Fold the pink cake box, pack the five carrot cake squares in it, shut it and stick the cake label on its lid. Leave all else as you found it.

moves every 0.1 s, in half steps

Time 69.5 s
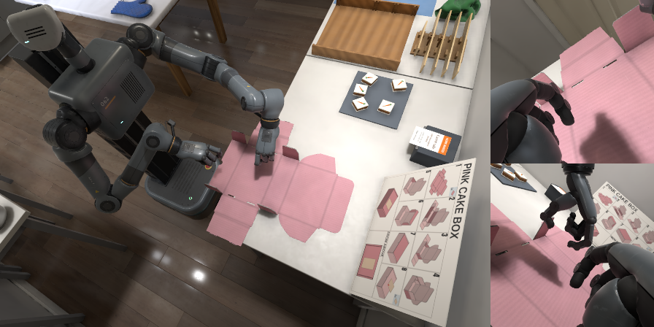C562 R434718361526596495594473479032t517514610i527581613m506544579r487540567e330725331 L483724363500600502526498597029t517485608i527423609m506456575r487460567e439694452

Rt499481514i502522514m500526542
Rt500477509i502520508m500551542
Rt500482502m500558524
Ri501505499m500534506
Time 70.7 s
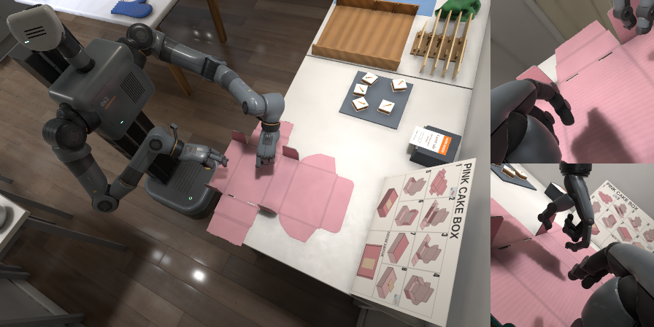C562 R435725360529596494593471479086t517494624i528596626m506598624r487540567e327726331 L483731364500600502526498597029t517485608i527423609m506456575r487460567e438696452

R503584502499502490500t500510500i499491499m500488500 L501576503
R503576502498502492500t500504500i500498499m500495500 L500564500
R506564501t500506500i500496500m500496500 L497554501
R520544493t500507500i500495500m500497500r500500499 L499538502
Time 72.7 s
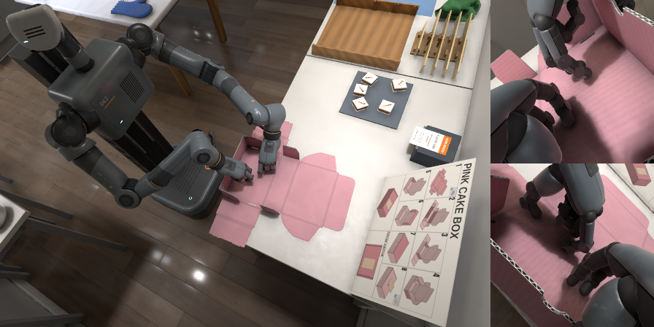C562 R456737351486599505596515477062t518510623i527589624m506589624r487540567e357717331 L484743363501600501526499596028t517484608i527423609m506456575r487460567e435700451

Rt500502501
R503512499t499501501 Lt501503501
Rt499500500
Rt499499500
R505518496501498503500 L504498500502500501500
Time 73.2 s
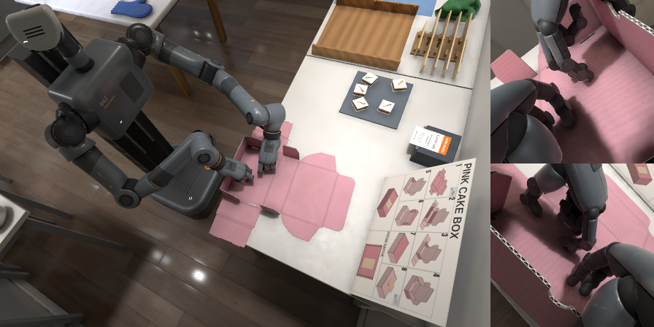C562 R456737351486599504596514477063t517508624i527588624m506588624r487540567e357717331 L484743363501600501526499596028t518484608i527423609m506456575r487460567e435700451

R508528491501494503500t500499500 L514458496502496501500i501495503
R508536491t500499500m500502501 L532424493500496496500t499500500
R502544492501496505500i500504501m500503501 L552416498496500486500t499498499i500502498
R500546493t499501500i501506501m500504501 L573436506493506477500i500504497
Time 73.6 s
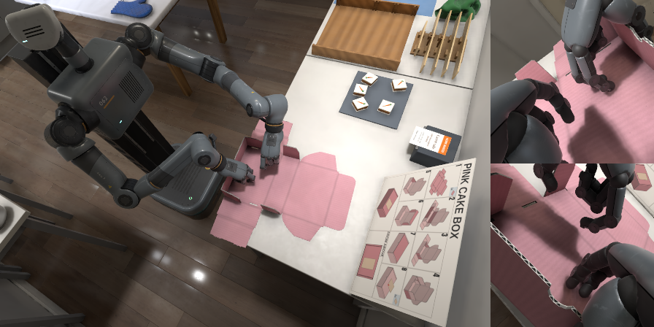C562 R457738350489599504597511480064t517504624i527584624m506586624r487540567e357717331 L489730363505600500525499597032t518486608i527419611m506456575r487460567e438694450

R500546493i501507500m500505501 L594460514489510471500
Ri501508500m500506501 L600484515490510469500
Ri501510500m500507501 L596500515490510469500
Ri501511500 L571524509494508475500
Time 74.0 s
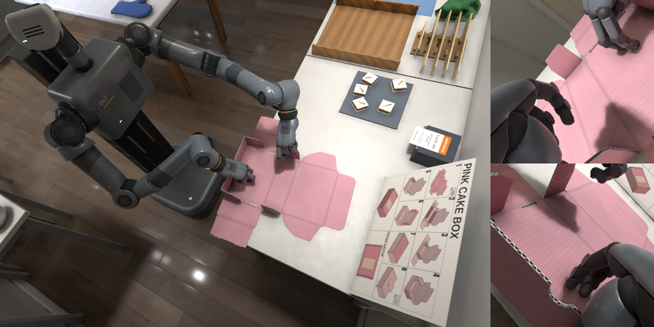C562 R457738350491600503598510481064t517504623i527584624m506586624r487540567e356718331 L509723367527596491532500595029t517485608i527422609m506456575r487460567e442687449

Ri501512500m500508501 L538556502
Ri501513500m500509502 L514562496499500497500
Rt499503501i501514500 L508536495
Rm500510502
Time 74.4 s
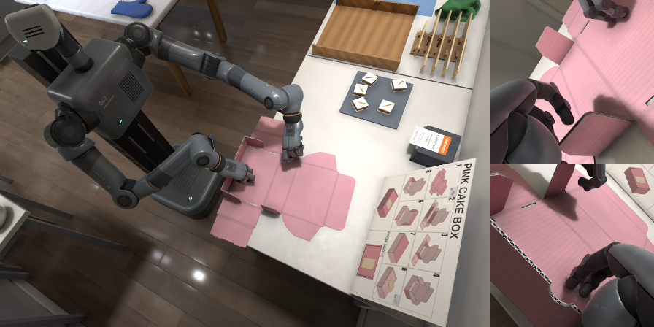C562 R457738350491600503598509481064t517504624i527584625m506586624r487540567e356718331 L513731367533594489533500594029t517485608i527422609m506456575r487460567e441689448

Ri501515499 L508508495
Ri502516498m500510501
Ri502516498m500510501
Ri502517498 Lt500497500i500503500
Ri502517498m500511501 Lt500495500i500505500
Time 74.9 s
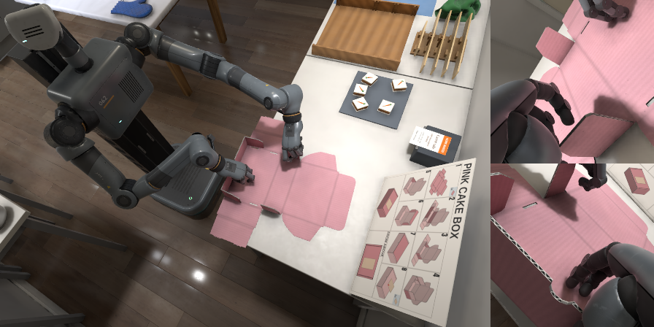C562 R457738350491600503598509481065t517505624i527586625m506587624r487540567e355718331 L513731367533594489533500594027t517483608i527424609m506456575r487460567e441689448

Rt499501500i502518498
Lt500496500i500505500
Rt499501499i502519497m500511501 Li500505500
Rt500500499i501510499m500505501 Lt500498500i500505500
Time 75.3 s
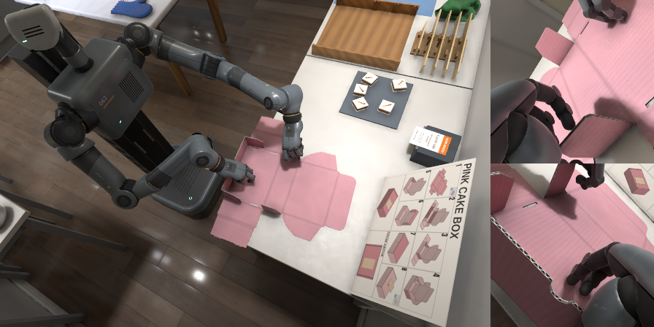C562 R457738350492600503598509481068t516506624i528591625m506589624r487540567e355718331 L513731367533594489533500594019t518479608i526430609m506456575r487460567e441689448

Rt501504500i500501500m500498500r500500498 Lt500498500i500505500
Rt501509500i500494500m500495500r500500497 Lt500497500i500505500
Rt500506500m500497500r500500497 Lt500497500i500505500
Rt500502501i500497501r500500497 Lt500497499i500505500
